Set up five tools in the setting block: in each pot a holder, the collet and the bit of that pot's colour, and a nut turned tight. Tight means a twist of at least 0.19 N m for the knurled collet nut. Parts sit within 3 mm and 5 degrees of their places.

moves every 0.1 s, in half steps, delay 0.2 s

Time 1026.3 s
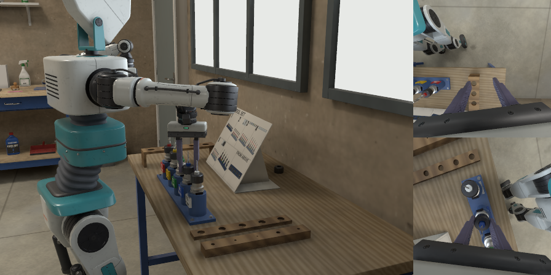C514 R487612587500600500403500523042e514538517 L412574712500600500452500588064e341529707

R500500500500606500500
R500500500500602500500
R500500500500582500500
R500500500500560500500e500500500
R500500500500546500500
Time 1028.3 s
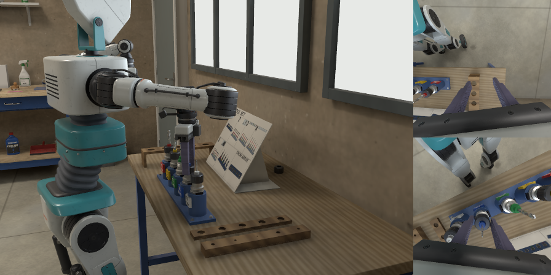C514 R487612586500600500525500597061e514540516 L412574712500600500452500588064e341529707

R501496501 L498500504500496500500
R501470499 L482500524501478499500
R504440496e501466492 L463500549501458499500
R515420481e496458474 L448498568502450496500
R530414465e484460452 L438498581503448497500
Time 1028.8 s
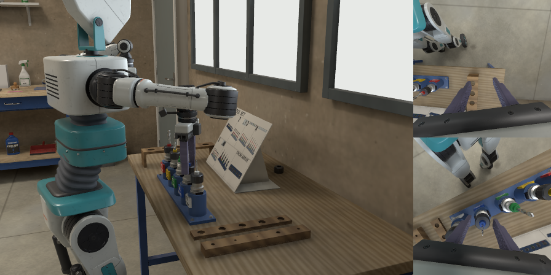C514 R488610586500600500526500597064e514539516 L411574715500600501446500584064e340530706

R543424446 L434498585504448499500
R554438434 L434500585504448499500
R560452426 L430500584506448498500
R564460422 L426498582507448499500
R566466420 L422498577506448500500e491510492
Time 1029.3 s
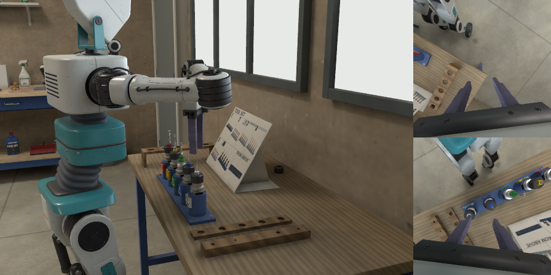C514 R497589575500600501526499597064e508530501 L394573736502600503412501548064e331533701

R567468422 L419500574506448500500e492510494
R566468420 L416498571506448500500e493506495
R564468422 L412498567507448502500e497502497
R558474430 L408498563505448503500
R547478445 L406498560505448503500
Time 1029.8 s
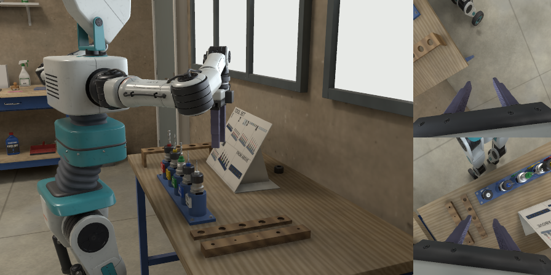C514 R515579553500600501526499597064e496531482 L372573757501600507400501500064e327535699

R526488469 L404498558505448503500
R509496489 L406500554507448505500
R503500500 L418500549507454505500
L432498541505464503500
L462498523503480503500
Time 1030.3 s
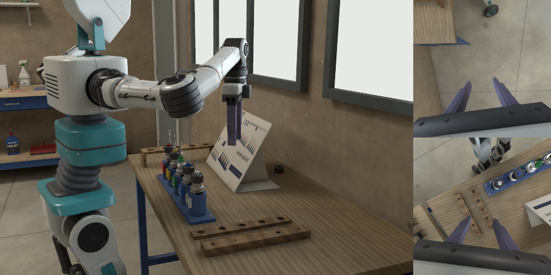C514 R525574541500600501525499597064e491531478 L346573773495599510413500451064e329534700

L490498509503494503500
hold
hold
hold
B500500496
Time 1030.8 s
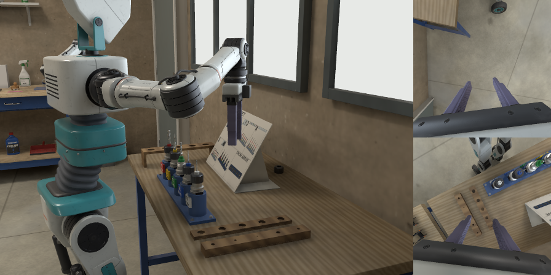C514 R525574541500600500526500597064e491531478 L336573778492599511423500437064e332532702

B500500489
B500500482
B501500475
R499500499 L503498500 B501500467
B501500460
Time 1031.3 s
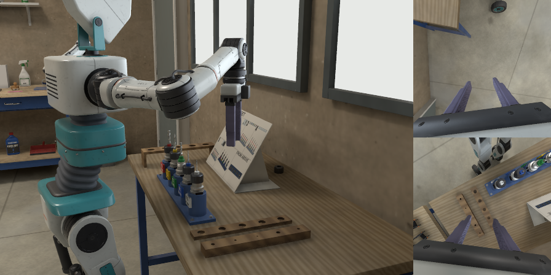C514 R524574537500600500529500596064e488531475 L343573780492599511421500439064e335533704

B501500454
L500500500 B501500449
R501500498 B501500443
L503500500 B501500437
R498500499 B501500433
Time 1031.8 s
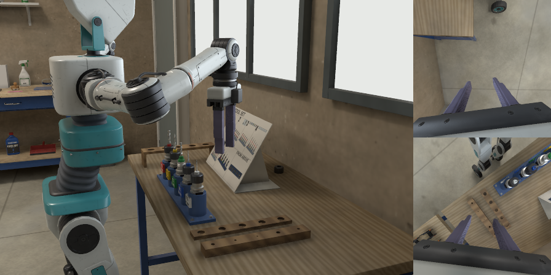C514 R516574517501600500544500590064e471531462 L377573786494599512412500453064e357532712

B502500429
B502500426
B502500423
L500500500 B501500421
B501500419
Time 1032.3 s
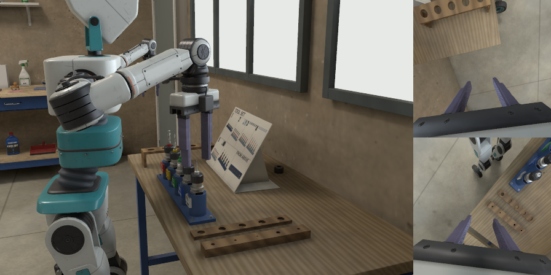C514 R496574488501600500566500575064e438531446 L433573784497599514403500478064e394532718

L500500500 B502499419
B502500419
R500502498 B502500419
B502500421
B501500423
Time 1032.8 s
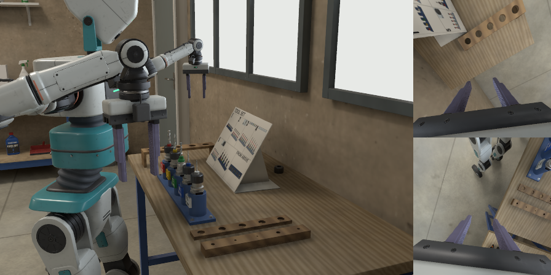C514 R464574462501600500586500551064e395531440 L496573763501599514400500509064e438532712

B501500426
B502500429
B502500433
B501500438
B501500443
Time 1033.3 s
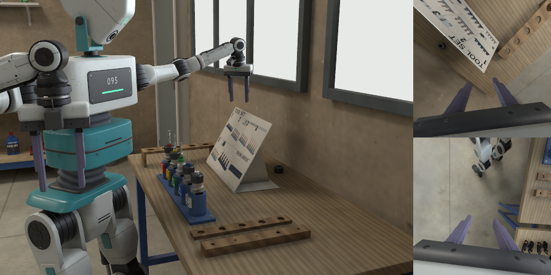C514 R427574447501600500597499524064e356531447 L546573726505599513407500538064e476532694

R501498502 B501500449
L499500503 B501500455
R502500499 B501499461
B501500468
B500500475
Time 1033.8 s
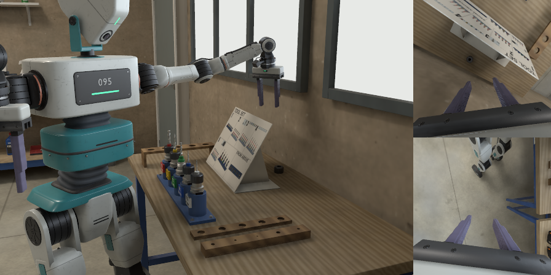C514 R399574444500600500600500503064e329531458 L574573691508599512417500556064e499532675

B500500482
R503500501 L497500504 B500500489
hold
hold
L501526502
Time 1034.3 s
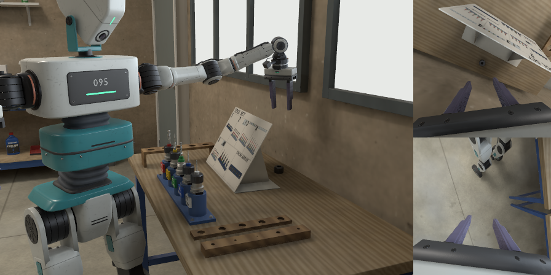C514 R388574444500600500600500494064e319531465 L583573676509599511423500563064e507532665

L499556503
L499576503
L499588503
L499592503
L499592503
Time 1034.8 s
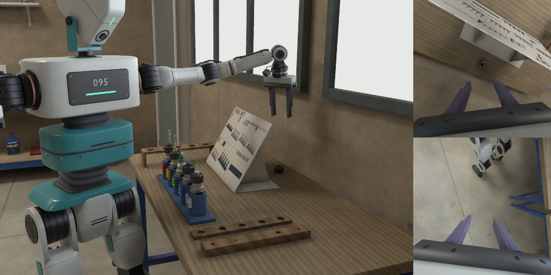C514 R388574444500600500600500494064e319531464 L583583676509599511423500563064e504534668

L499592503
L501592502
L499592503
L500590500
L499578503
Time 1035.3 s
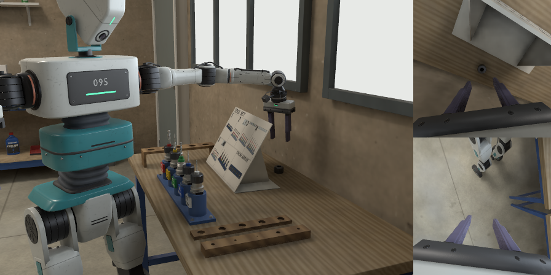C514 R388574444500600500600500494064e319531465 L583609677509599511423500563064e503536670

L501566502
L500548500
L502530499
L500514500
hold
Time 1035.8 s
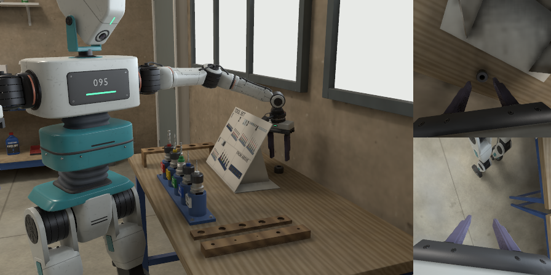C514 R388574444500600500600500494064e319531465 L583630677509599511423500563064e507536666

hold
hold
hold
L501524502
L499546503
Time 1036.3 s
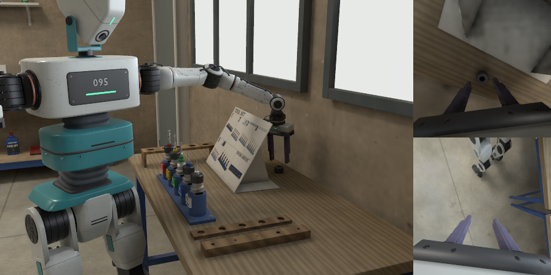C514 R388574444500600500600500494064e319531465 L583632677509599511423500564064e508536665

R500500500 L499548503
L501536502
L500522500
L500512500
hold
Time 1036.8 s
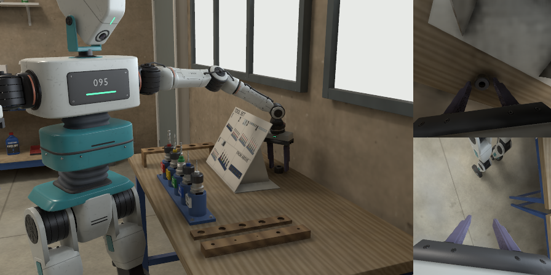C514 R388574444500600500600500494064e319531465 L583642678509599511423500564064e512538660

L500502500
L499500498500500500460
L500500500500500500460
L500500500500500500460
hold
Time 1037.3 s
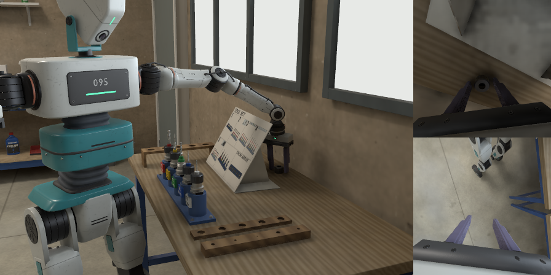C514 R388574444500600500600500494064e319531465 L583643677509599511423500564064e512539659

L500500500500500500460
L500500500500500500490
L500500500500500500490
L500500500500500500490
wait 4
L500470500
L500438500500498500500
L497414499500482500500
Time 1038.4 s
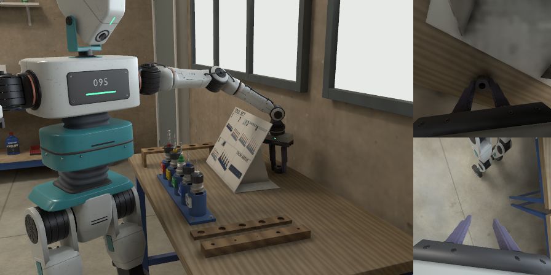C514 R388574444500600500600500494064e319531465 L583643678509599511423500564041e512539659

L498400497500466500500
L498394492500460500500
L498396485500460500500
L497404467501460502500
L496414445499460503500
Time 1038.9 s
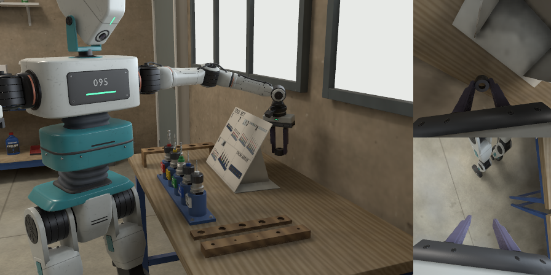C514 R388574444500600500600500494064e319531465 L583619677507599512411501546041e505535668

L497432423499460503500
L497448407500460500500
L496464398500460500500
L495476396498460501500
L496484394498460501500
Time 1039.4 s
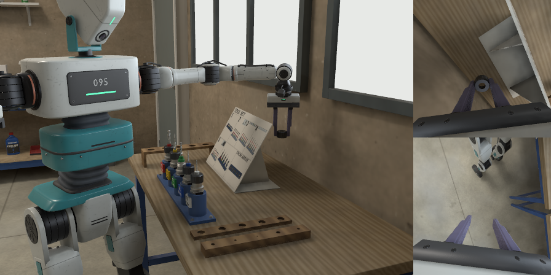C514 R388574444500600499600500494064e319531465 L582598660502599514400501509041e507534666

L496486394499460503500
L496486394498460501500
L496484394500460500500
L496484394500460500500
L496484394500460500500
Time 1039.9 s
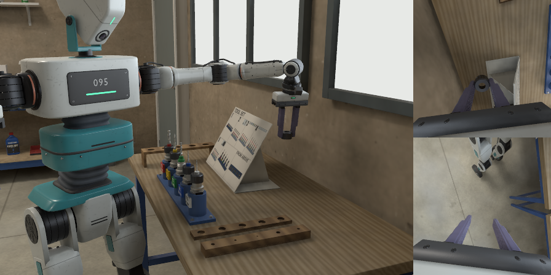C514 R388574444500600500600500494064e319531465 L581592631496599514404500471041e516532654

L493484396500460500500e527484438
L486484397498460501500
L476482398497460499500
L460484403500460500500
L444482412500460500500
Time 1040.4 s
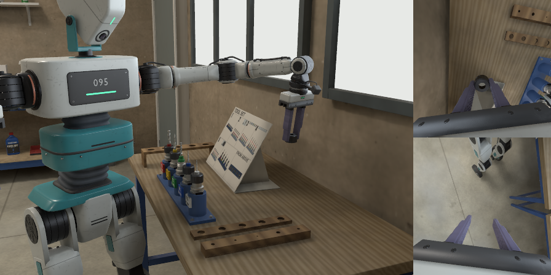C514 R388574444500600500600500494064e319531465 L579588602491599511422500437041e524529638

L431482422498460501500
L420482433498460501500
L410482444498460501500e497494511
L406482453498458501500e493492520
L403484457499458503500e495492515
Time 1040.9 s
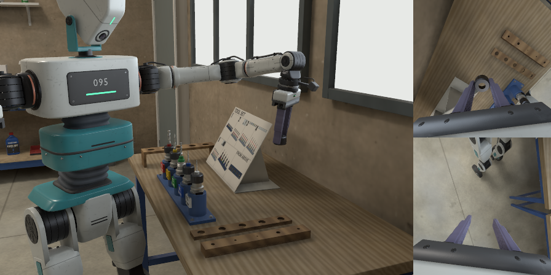C514 R388574444500600500600500494064e319531465 L562584578488599507452501412041e526529632

L401484458499460503500e499498505
L401484458499460503500e499500503
L403486457499460503500e501496497
L403484457498460501500e502488487
L403482457498460501500
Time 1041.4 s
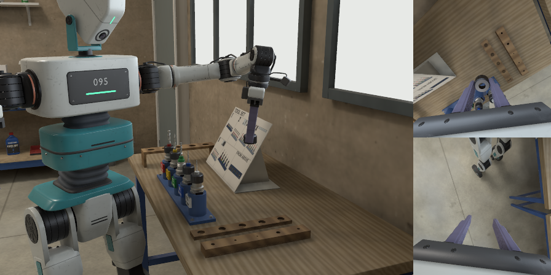C514 R388574444500600500600500494064e319531465 L536579566487599502489501401041e525528635

L403484457499460503500
L403484457499460503500
L406484458498460501500
L415484461498464501500
L431488469499472503500
